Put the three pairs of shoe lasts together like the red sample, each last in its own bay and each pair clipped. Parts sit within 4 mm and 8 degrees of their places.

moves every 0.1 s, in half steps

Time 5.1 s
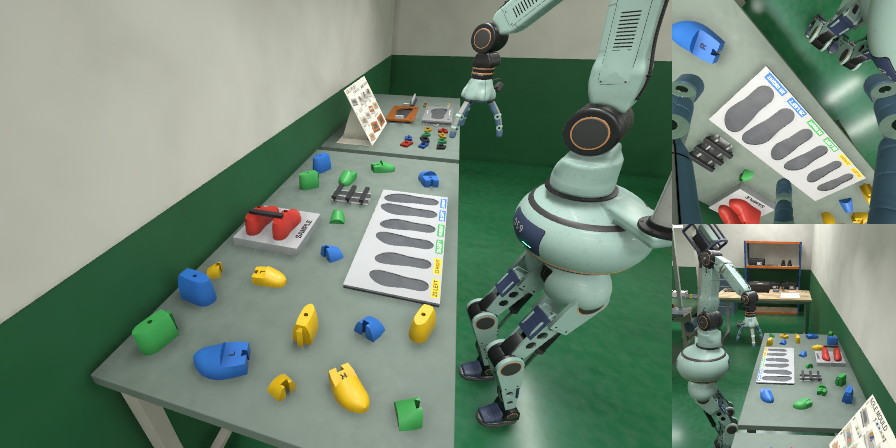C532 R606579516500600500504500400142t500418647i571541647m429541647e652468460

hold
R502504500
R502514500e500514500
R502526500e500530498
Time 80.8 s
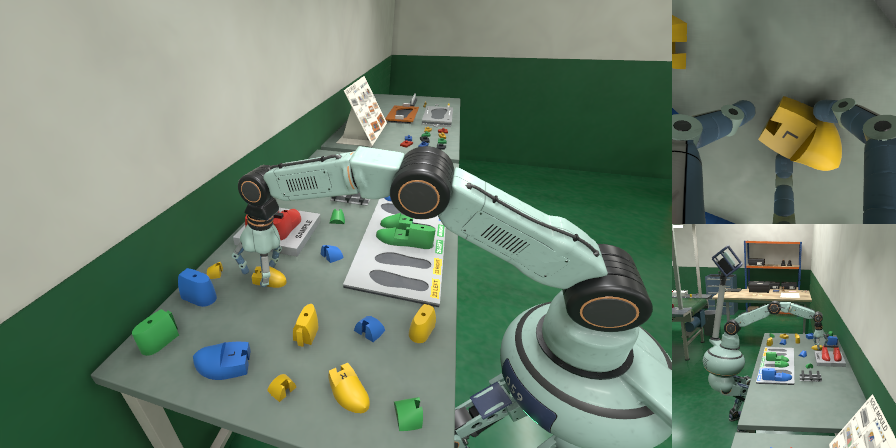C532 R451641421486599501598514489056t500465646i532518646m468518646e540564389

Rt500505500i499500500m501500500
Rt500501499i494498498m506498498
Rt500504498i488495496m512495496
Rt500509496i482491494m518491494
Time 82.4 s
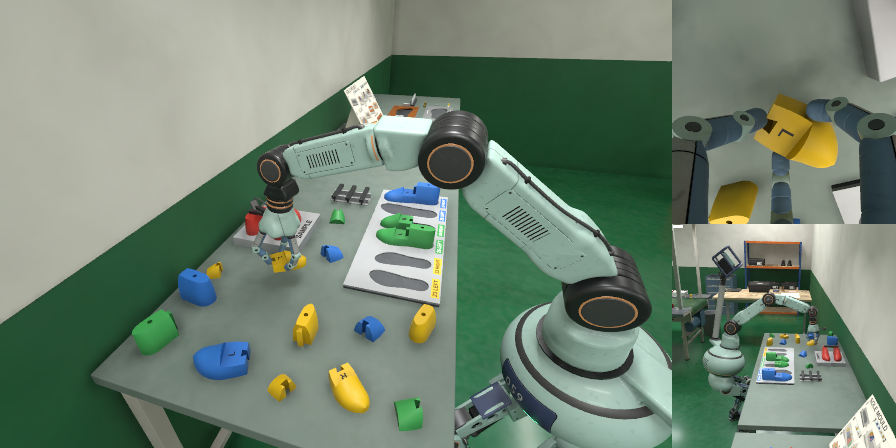C532 R467630419490599501590509543045t500475644i530513646m470513646e549548386

R592488494507410491500
R590488494505410492500
R590490494503410492500
R590492494501410492500
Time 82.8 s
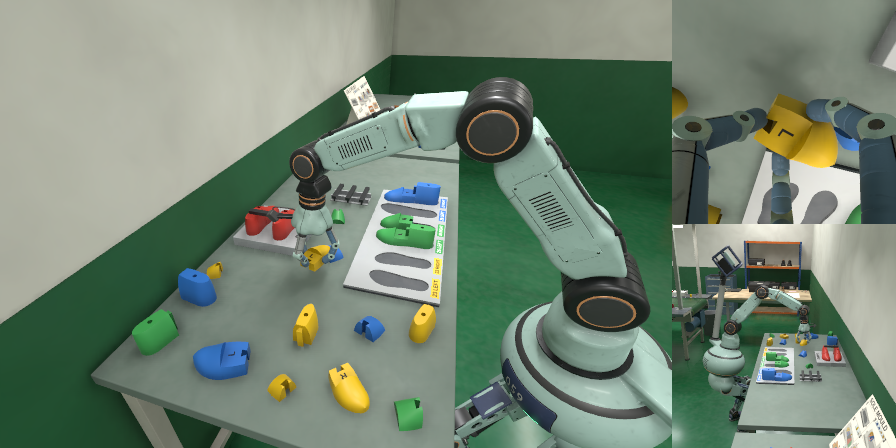C532 R487628418495600500542503591045t500475644i530513646m470513646e561535381

R590494494501410492500
R590496494501410492500
R588500494499410492500
R590504496499410492500i483497495
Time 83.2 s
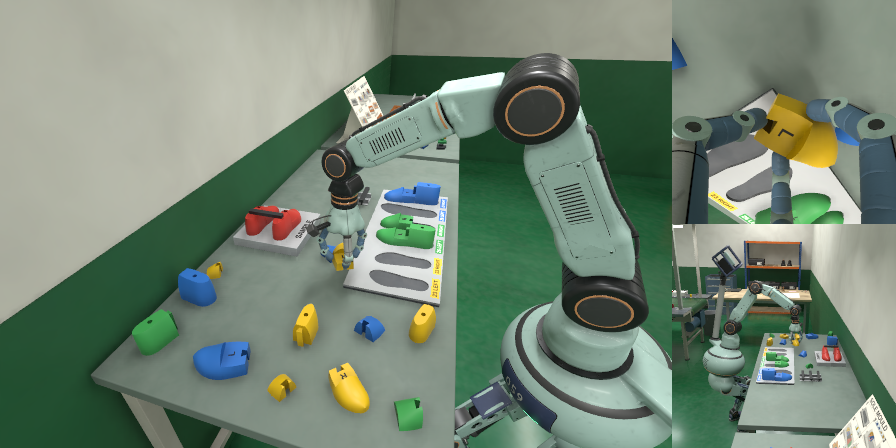C532 R507627416500600498475501597045t500475644i530513646m470513646e572526377

R592506494497410492500
R588504494495412492500
R586504494495412492500
R584508495493414495500
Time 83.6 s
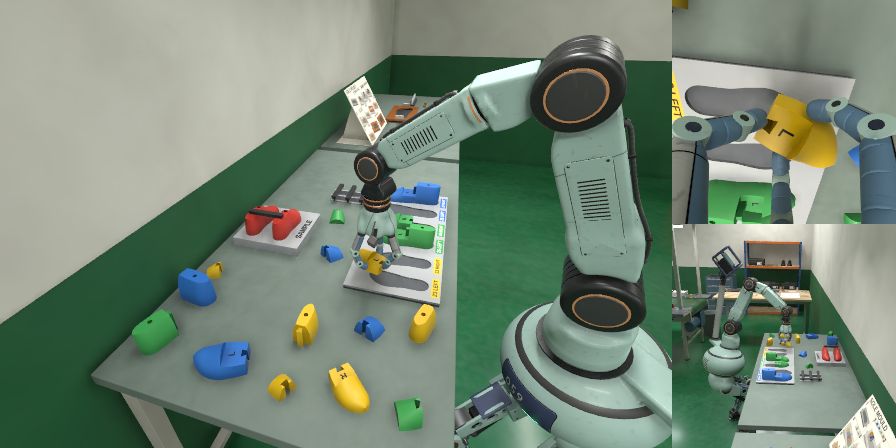C532 R527629414505600498420506560044t500475644i530513646m470513646e582521373

R568516496493432495500
R550524498495450494500
R530528497498470496500
R514528499500486498500
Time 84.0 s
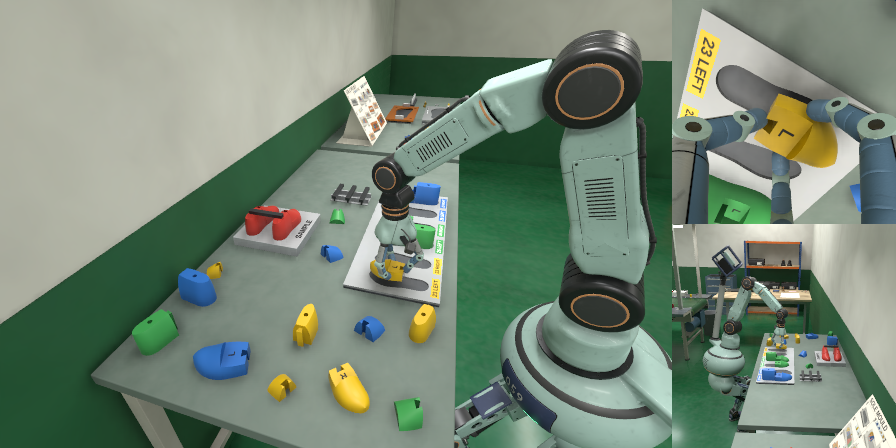C532 R537634414509600497405509530044t500475644i530513646m470513646e586519372

R504518502500494500500
Rm518497494
R500498500
hold
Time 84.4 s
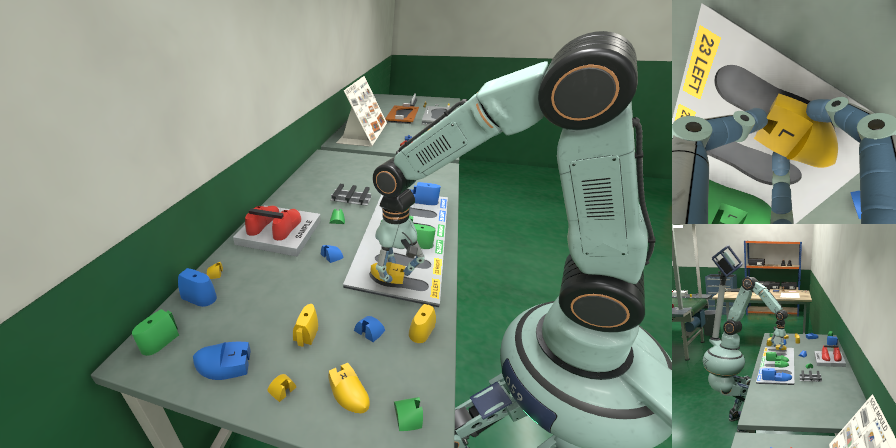C532 R537635414509600497405509529044t500475644i530513646m470514646e585520372

R500500500i482497494
hold
R500502500
R500504500502500498500
R500506500
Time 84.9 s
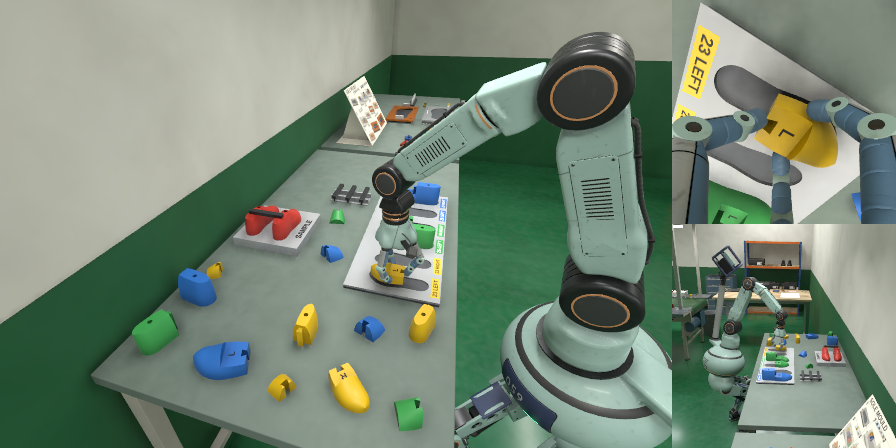C532 R537636414510600498405510529044t500475644i530513646m470514646e584520373

R498508502
R500510502
R500510500
R500510500
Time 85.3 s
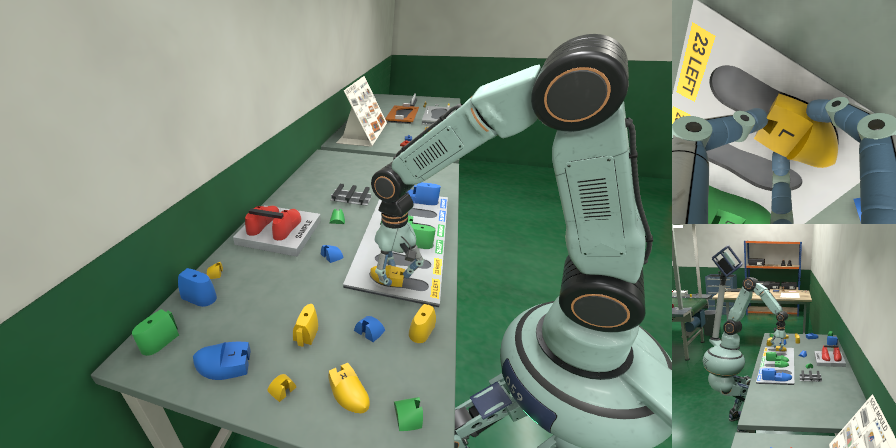C532 R537638414510599498405510529044t500475644i530513646m470514646e583520373

R500508500
R500506500i482498494
R500504500
R500504500
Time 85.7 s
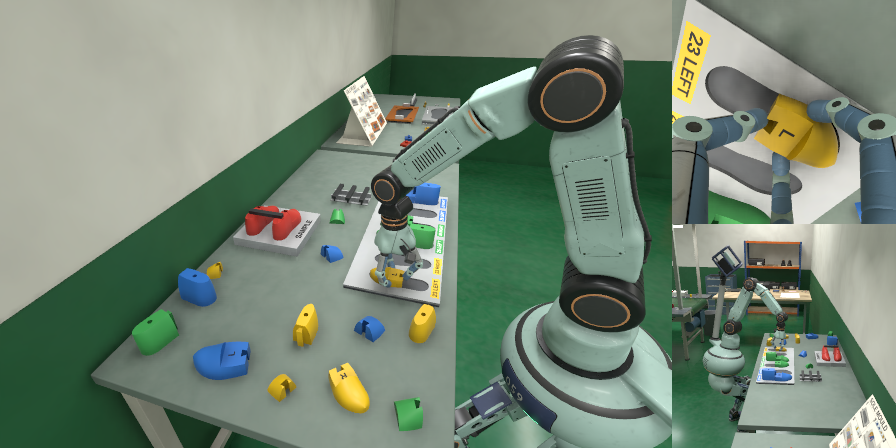C532 R537640414510600498405510529044t500475644i530514646m470514646e582521374

hold
Rt500502500
R500500500
hold
Rm519497494
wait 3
Rt500501499i490498497m510498497
Rt500501500i499500500m501500500
Rt500498500i502501500m498501500
Rt500496500i503502500m497502500
Rt500488501i506505500m494505500
Rt500487502i506506501m494507501
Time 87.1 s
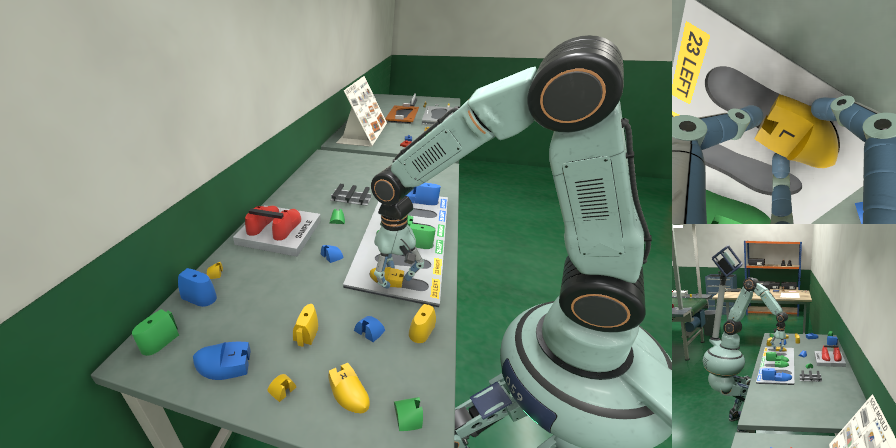C532 R537640414510600498405510529057t500468645i535517646m465517646e582521374

Rt500490502i503504501m498504501
Rt500495501i500502500m501502500
R500494500t500497501i498500500m502500500
R500480500
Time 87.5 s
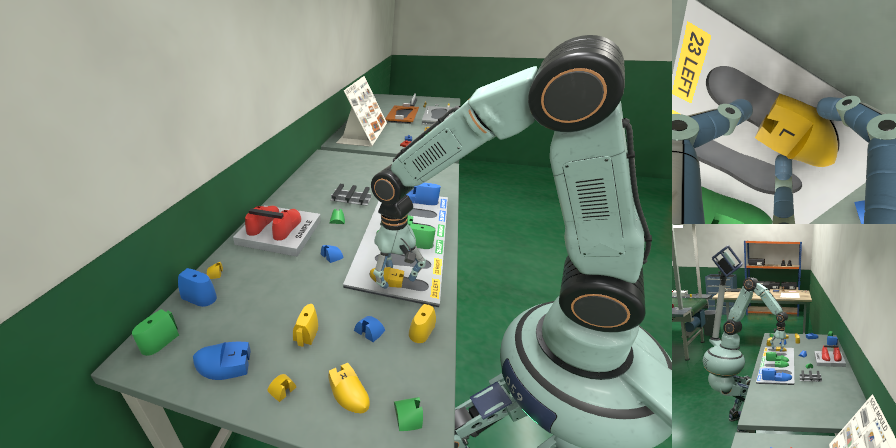C532 R537639414510600498405510529065t500460646i536520646m464520647e582521374

R496464498500498500500i499500500
R492450495500494500500
R479450486498482502500t500501500
R459462471496466502500
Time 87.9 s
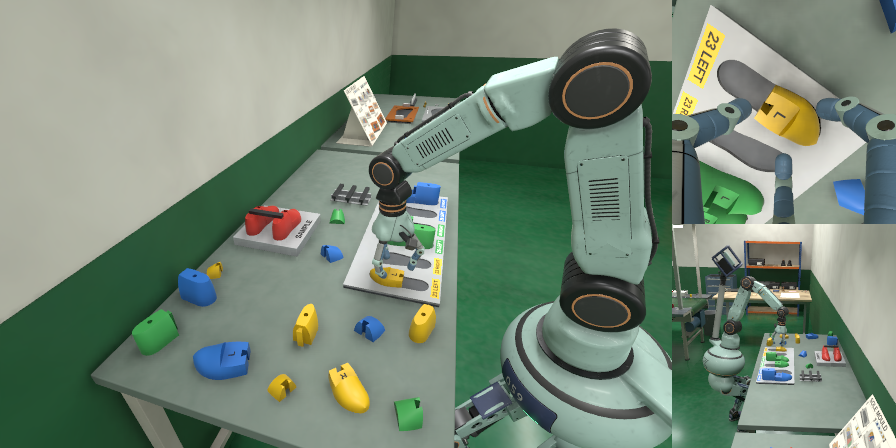C532 R534629412509600498402509519065t500460647i535520646m465520647e587519371

R438478457496446504500t500502500i497499500m503499500
R419490447494430505500t500501500i499500500m501500500
R406494438495418507500t500503500i498499500m503499500
R402496434495414507500t500501500i500500501m501500500
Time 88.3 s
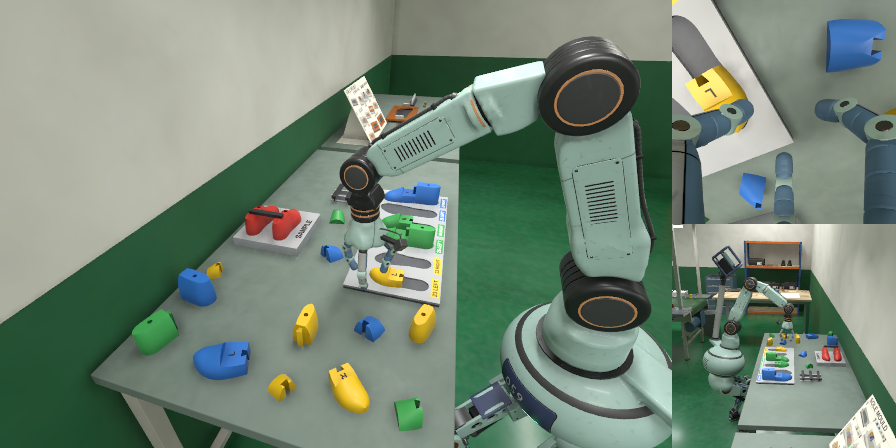C532 R516626400506600499406506465061t500462647i534520646m467520647e582521369

R402496434497414506500i499500500
R402496432497414508500
R406498436497420506500
R412500439499424506500
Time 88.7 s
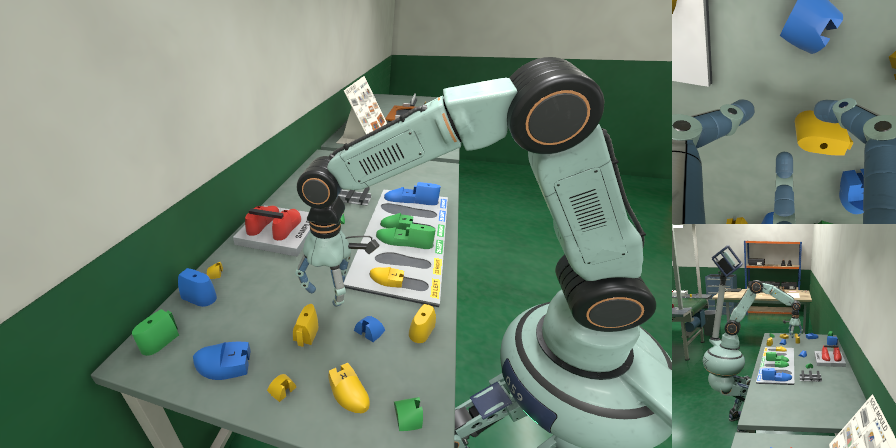C532 R495625386503600500445502416060t500462647i533520646m467520647e571526368

R430504452499438506500
R453508468498458504500
R475512484498478504500
R490508495500490502500
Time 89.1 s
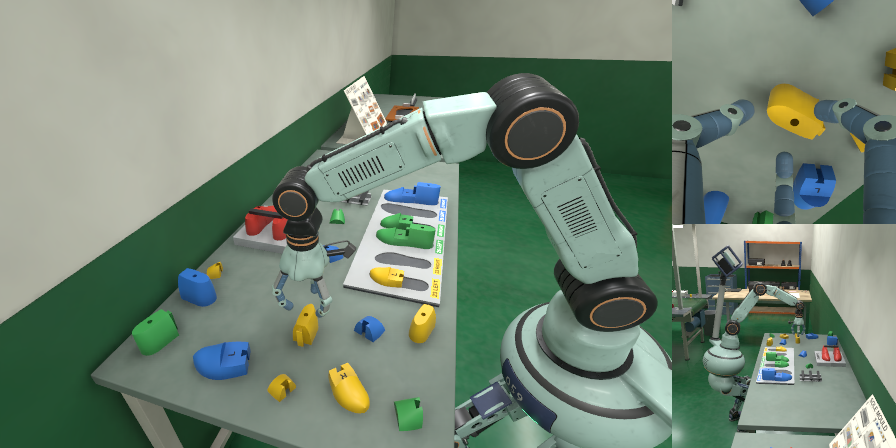C532 R486627380501600500470500404060t500462647i533520646m467520647e565531367

hold
hold
R500506500498502502500
R502518500
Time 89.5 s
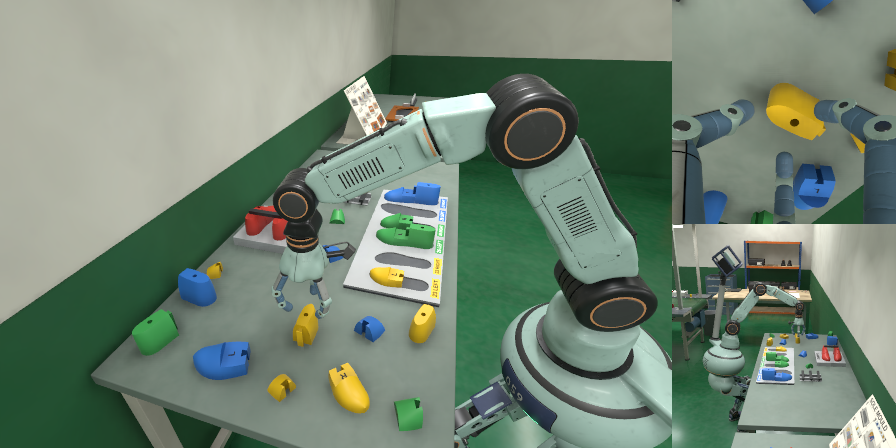C532 R486628380500600500470500404060t500462647i533520646m467520647e564531367

R502534502
R500546502
R500550500
R500548500
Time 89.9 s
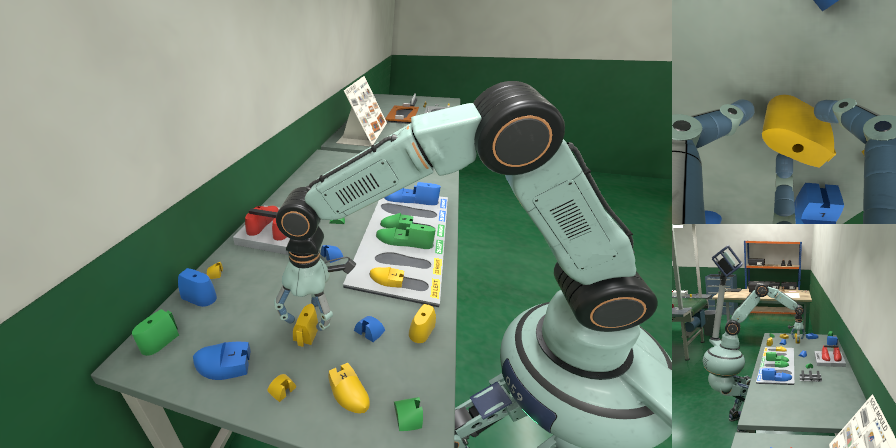C532 R486638380500600500470500405060t500462647i533520646m467520647e561534367

R500536500
R500524500
R500510500
hold
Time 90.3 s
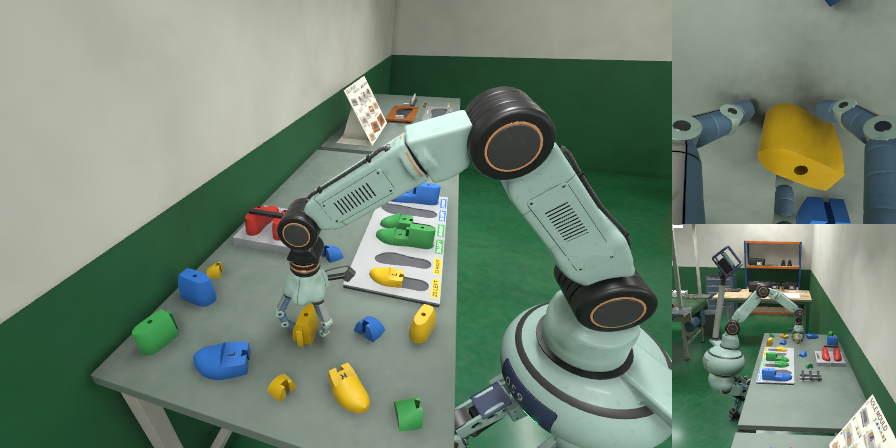C532 R486642380500600500470500405060t500462647i533520646m467520647e559535367

hold
Rt500512500i490494500m510494500
hold
Rt500513500i490494500m510493500
Rt500506500i499499500m503498500
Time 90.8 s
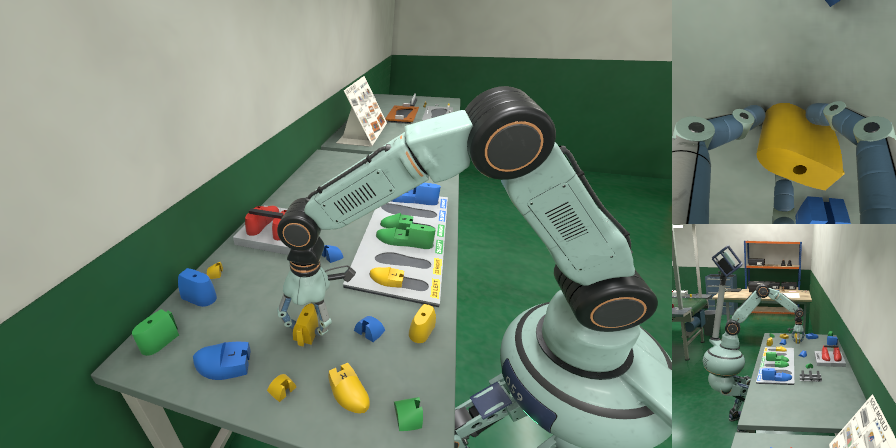C532 R486642380500600500470500405042t500473647i526515647m473515647e559535367

Rt500503499i496498499m505498499
Rt500507496i489494495m512494495
Rt500513494i482490492m518490491
Rt500514494i480489491m520489490
hold
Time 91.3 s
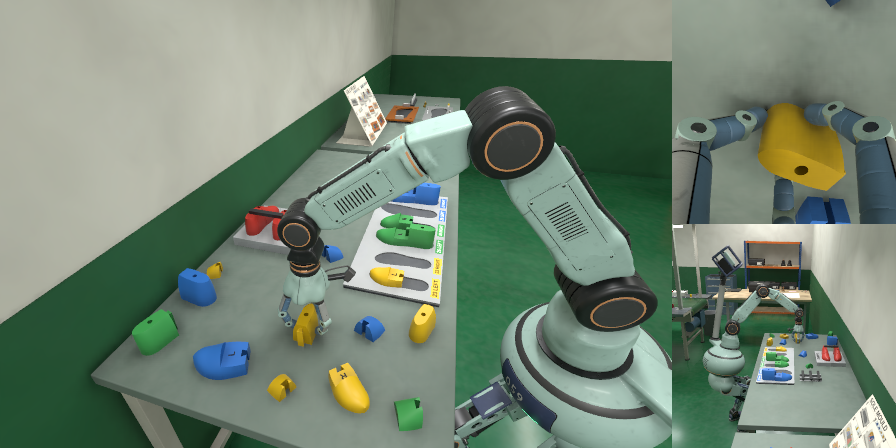C532 R486642380500600500470500405039t500475646i526514646m475514646e559535368

Rm519490492
Ri480491492
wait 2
R502484500
R504466502500502500500
R512450505500510500500
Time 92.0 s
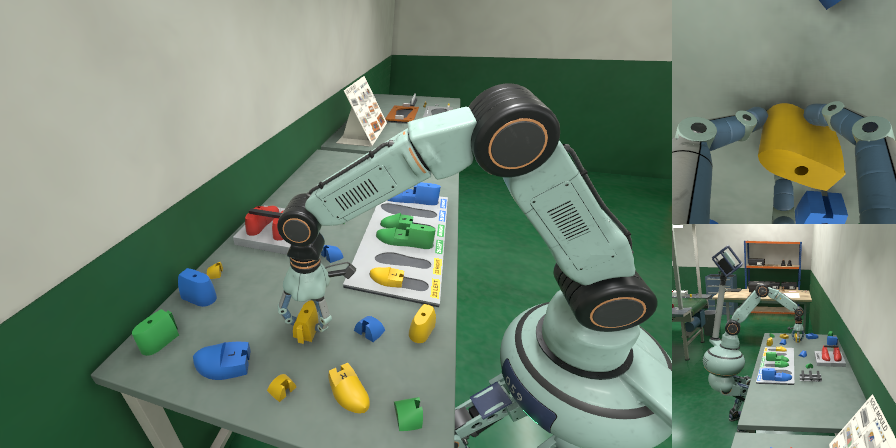C532 R486639380500600500470500405039t500475646i525514646m475514646e561534367

R527444512500518500500
R556448525500536500500
R584460537500554500500
R600474543500566500500
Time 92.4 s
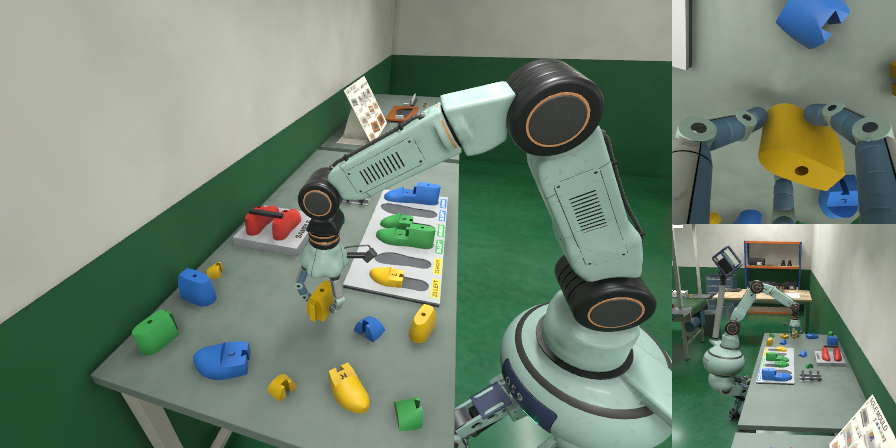C532 R495629384499600500451500413039t500475646i525514646m475514646e573525367

R606484547500572500500
R609490549500574500500i480492492m520491492
R613494550498574500500
R613496550498574500500
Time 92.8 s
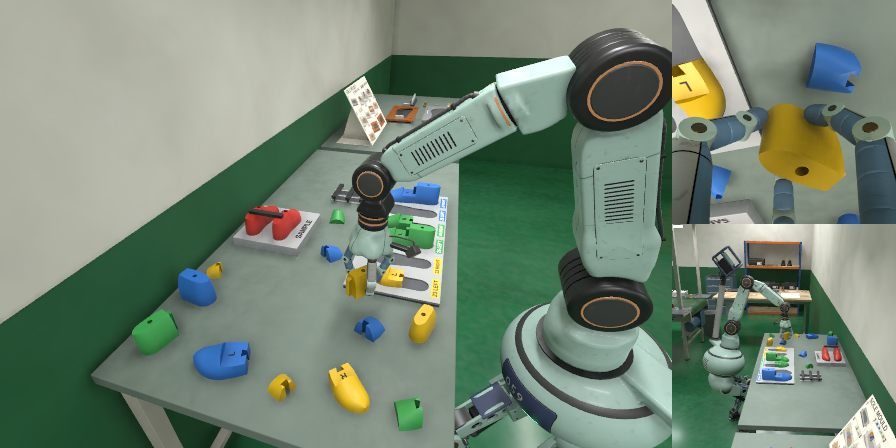C532 R521626395498600500410498457039t500476646i525514646m475514647e590518365

R609498551500574500500
R607500549500574500500
R600502545498568500500
R582510537498556498500
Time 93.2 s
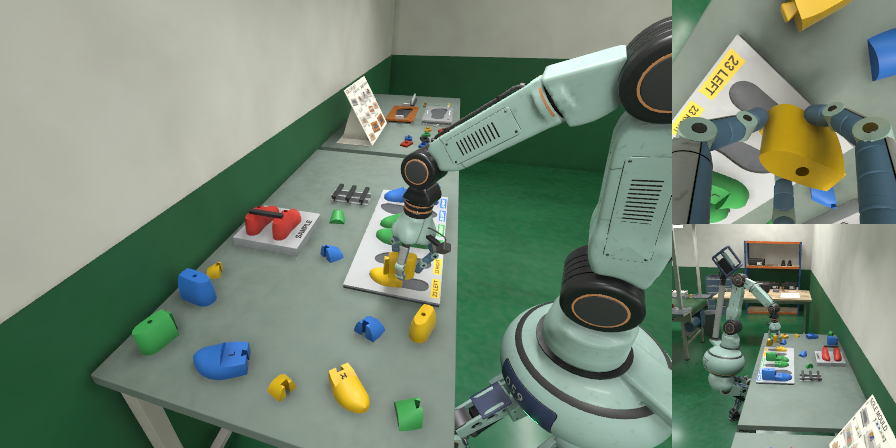C532 R544626405496600500401496509039t500476646i525515646m475514647e602514360

R557520527500540498500m521491491
R531528515502524498500
R517530507
R506518503500504500500
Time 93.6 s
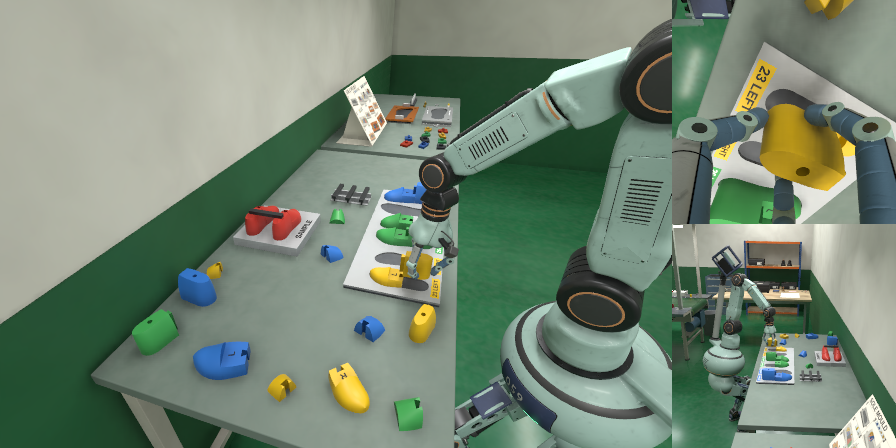C532 R553631409497600500405497529038t500476646i525515646m475514647e602514361

R502506502500502500500
hold
hold
hold
Rt500511496i480492492m522492491
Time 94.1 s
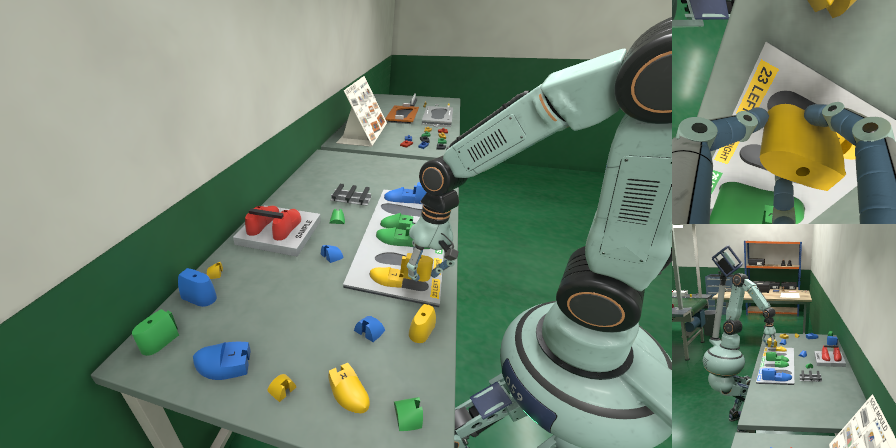C532 R553632409497600500405497530038t500476646i525515646m475514647e602515361

R500500500502498500500
R498502500
hold
R500504500502498500500
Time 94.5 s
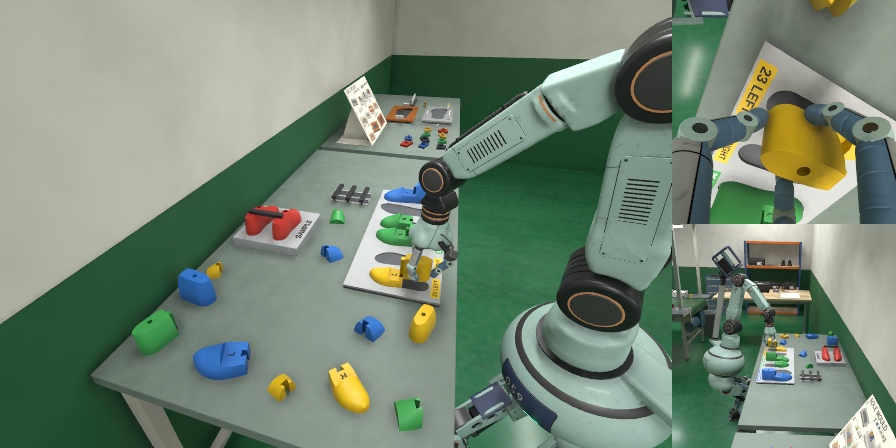C532 R553633410497600501404497529038t500476646i525515646m475515647e601515361

R500506498
R500508498
R500508500
R500508500i479492491
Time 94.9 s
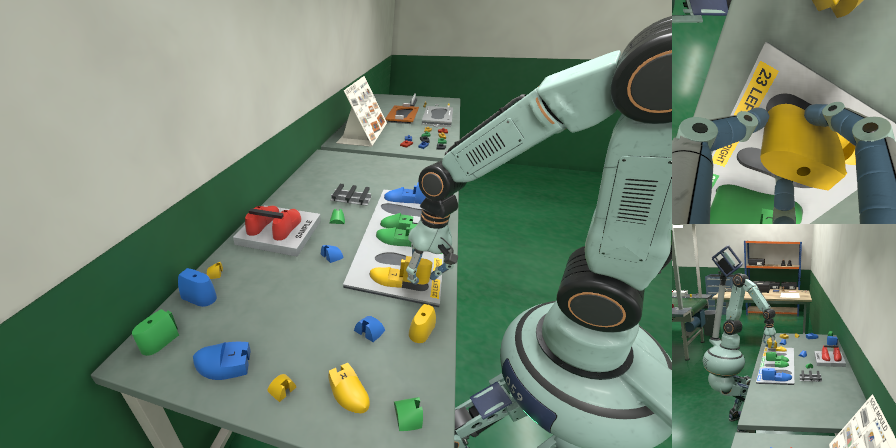C532 R553634409497600502404497529038t500476646i525515646m475515647e601515362

R500506500
R500506500
R500510500
R500498500
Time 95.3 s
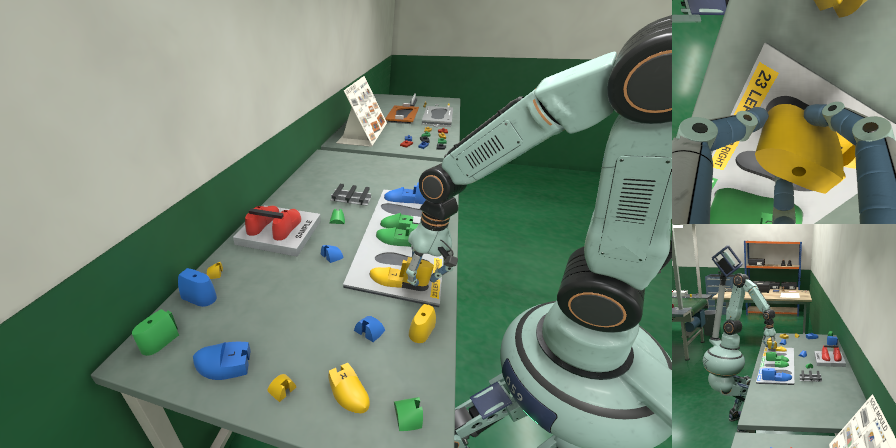C532 R553636409497600502404496529038t500476646i525514646m475514646e600515362

hold
hold
hold
hold
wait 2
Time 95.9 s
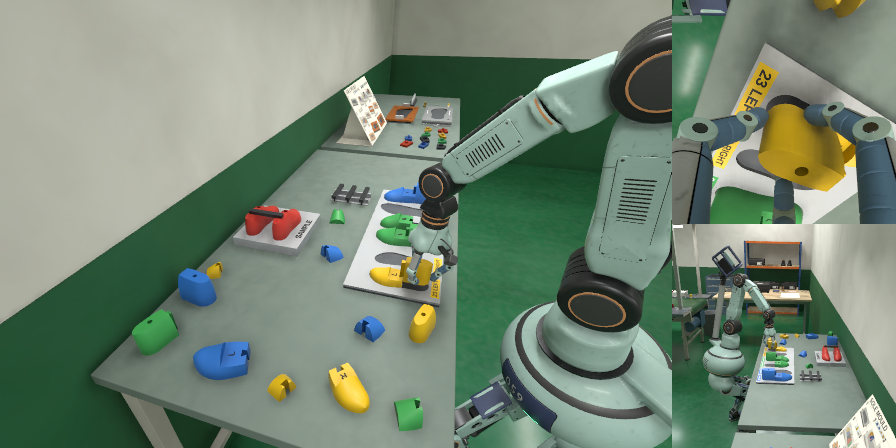C532 R553635409497600502404496529038t500476646i525514646m475514647e600515362

R500500500500502496500i479494492m521493491
R500500502499504494500
hold
R500500502
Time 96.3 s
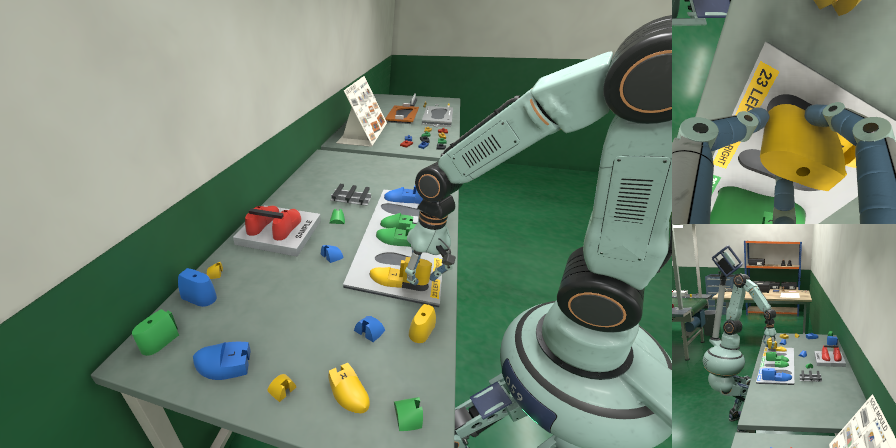C532 R553635410500600502405499530038t500477646i525515646m475515647e599515363

R502498500
R502498498
R500500496
hold
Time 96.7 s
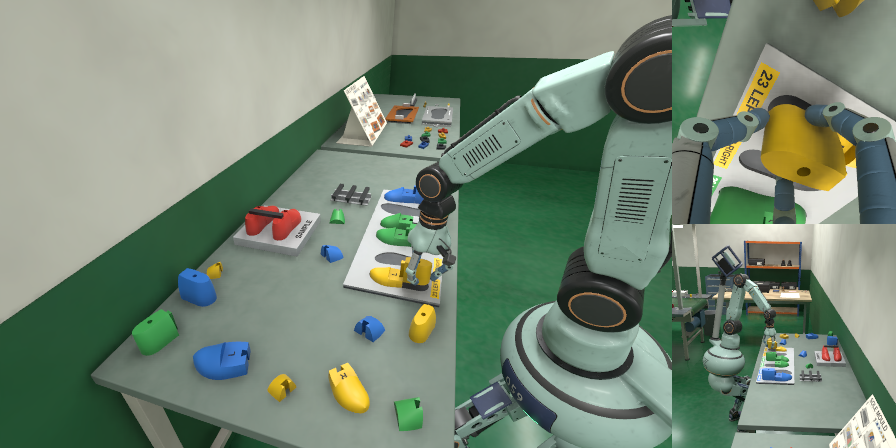C532 R553635409500600502405499530038t500477646i525515646m475515647e599515363

R498500500
hold
R500500502
R500502502t500509497m522492491
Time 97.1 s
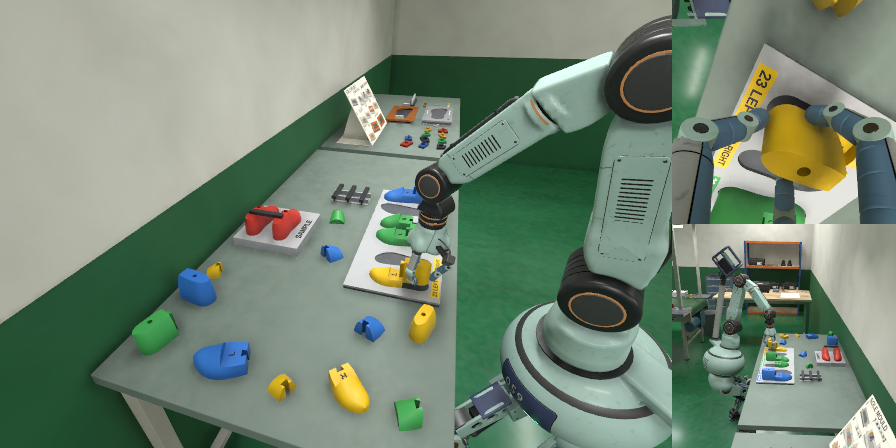C532 R553635409500600502405499530038t500477646i525515646m475515647e599515363

R500506500
R500506500
hold
R500500500
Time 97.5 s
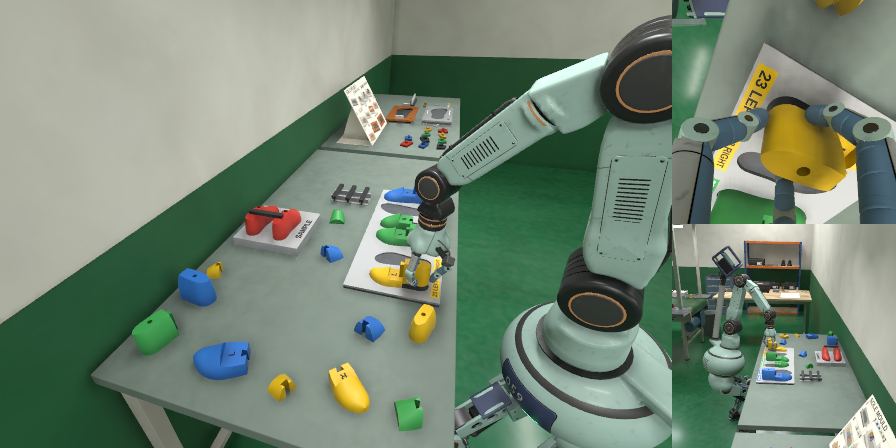C532 R553636409500600502405499530039t500477646i525515646m475515647e598515363

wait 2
R500500500
R500502500
R500506498498498500500
R500508498498498502500
R500508500
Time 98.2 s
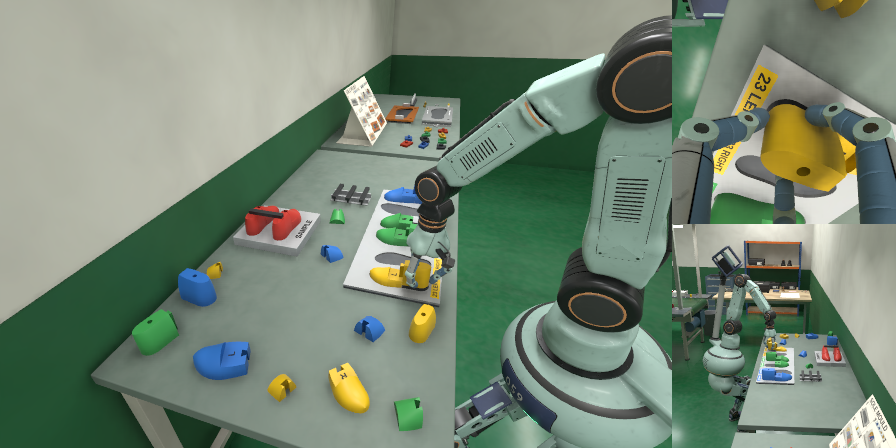C532 R553637409499600501404499530039t500477646i525515646m475515647e598515364

R502508500
R500508500
R500510500
R500508500
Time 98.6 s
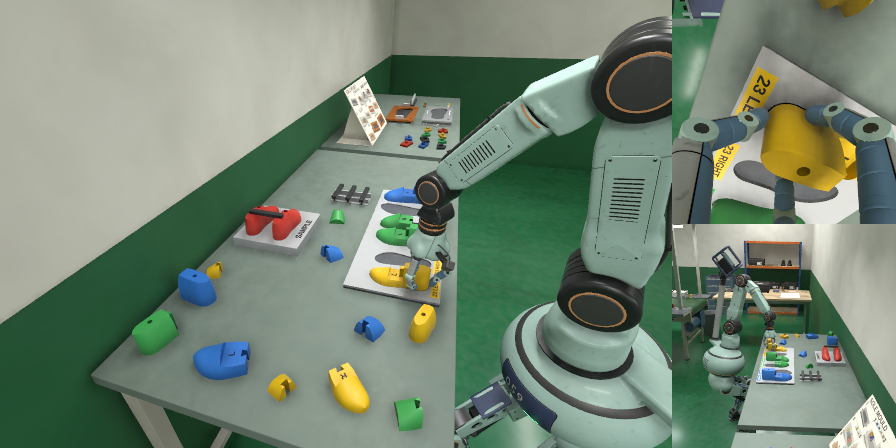C532 R553640409499600501404499530038t500477646i525515646m475515647e596516365

R500506500
R500504500
R500504500
hold
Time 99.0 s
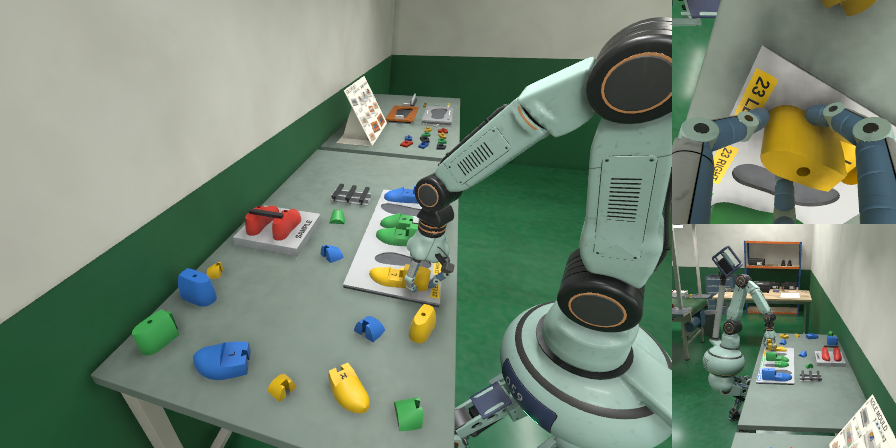C532 R553641409499600501404498530039t500477646i525515646m475515647e596516365

R500500500t500508497m522493491
hold
hold
Ri478494492
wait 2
Rt500506497i482493493m519493492
Rt500503499i492498498m508498498
Rt500499500i501500500m499500500
Rt500497500i502502500m498502500
Rt500495500i504502500m496502500
Rt500489500i507504500m494504500
Ri507504500
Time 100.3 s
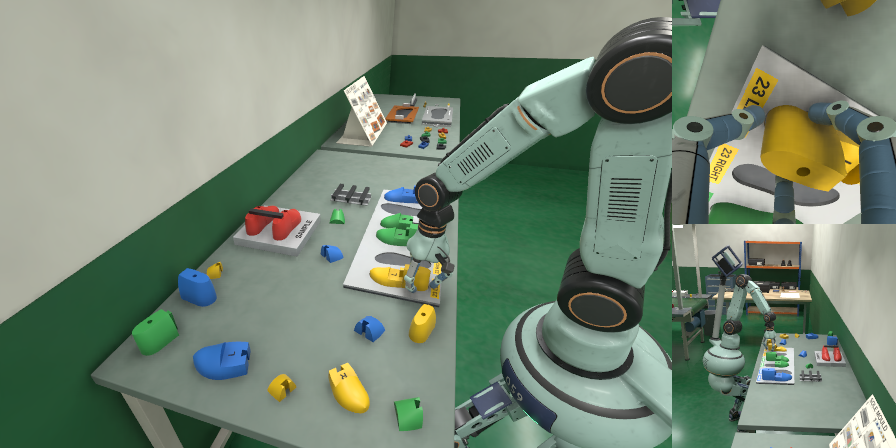C532 R553641409499600501404498530049t500471646i529517647m471518647e596516365

Ri506503500m497501500
R500500500i504502500
R500488500i501500500m502498500
R500472500t500502500i497498500m504497499
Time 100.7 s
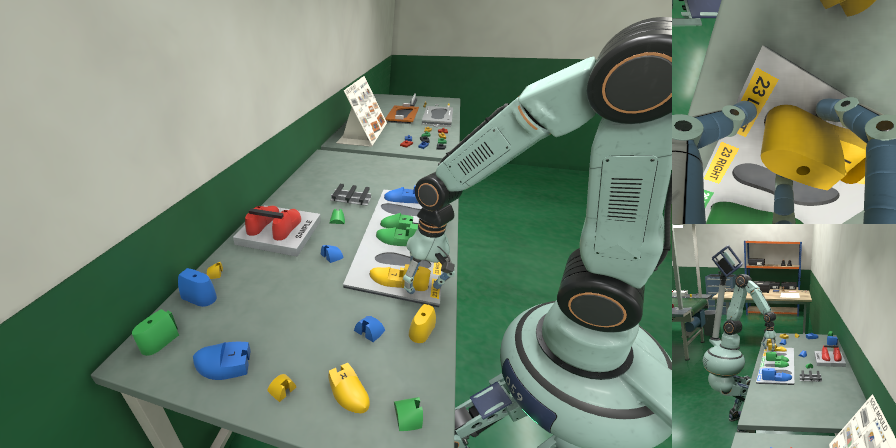C532 R553640409499600501404498529059t500464646i535520647m468519647e596516365

R500450498498498500500t500507499i491494498m509495497
R498430496498496500500t500499500i497498500m499500500
R489436485500484500500
R475458472500468498500t500494501i504502501m494504501
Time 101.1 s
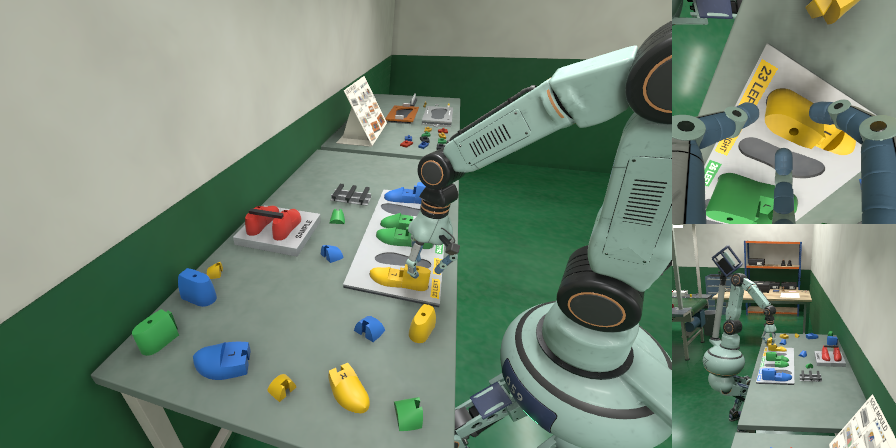C532 R552627408498600500403498524053t500465646i530517646m470517646e604514359

R458476452498446498500i503502500
R444490433498426498500t500497500i503502500m497502500
R435500419496414498500t500497500i503502500m497502500
R430504414496410498500t500497500i503502500m497502500
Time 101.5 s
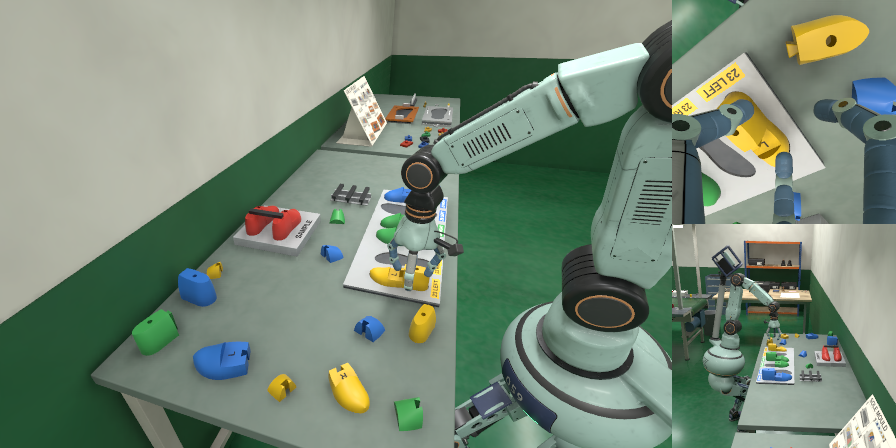C532 R541624394500600499404500473061t500461647i534519646m466519646e604514360

R428506412494408501500t500497500i503502500m497502500
R430508414494406503500t500497500i503502500m497502500
R432510414494406503500t500496500i503502500m497502500
R432508414492406503500
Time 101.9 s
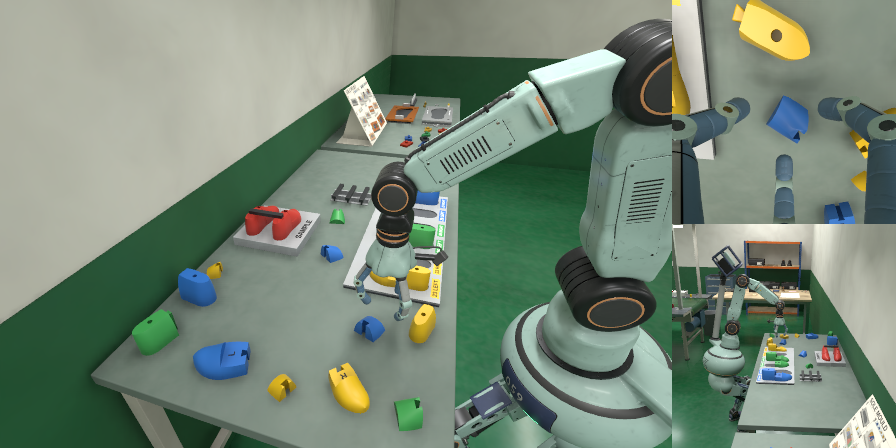C532 R526625375502600497444499417069t500457647i537521646m463522646e596516362

R430508414492406503500
R430508414492408503500m499500500
R434510415492412505500
R439512423492418505500
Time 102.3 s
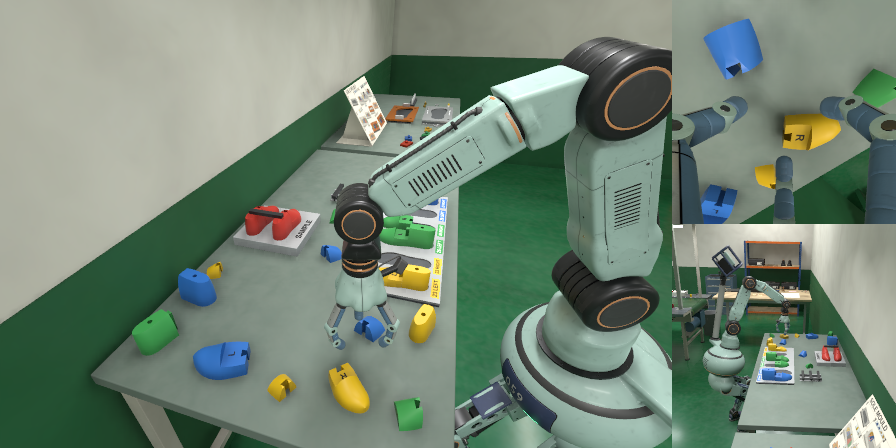C532 R511627357504600495511494401072t500456647i538522646m462522646e583520360

R455516444492438505500
R471520464494462505500
R484514483496480502500
hold
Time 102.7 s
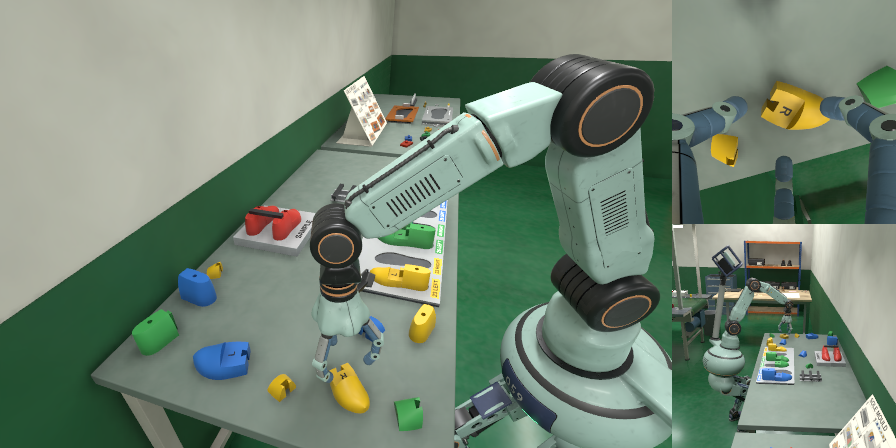C532 R504630348504600493543491410072t500456647i538522646m462522646e576524358

hold
hold
R502512498
R502526498500502500500
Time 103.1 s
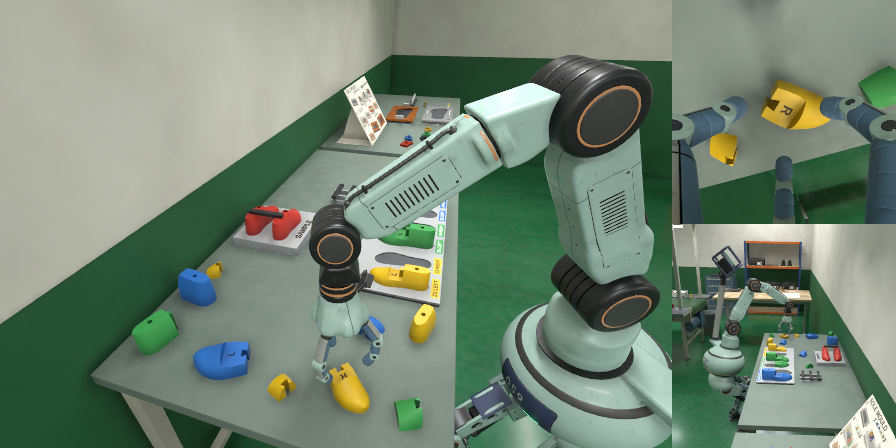C532 R504631348504600492543491410072t500456647i538522646m462522646e575524358

R500542500
R498552500
R500544500
R500530500
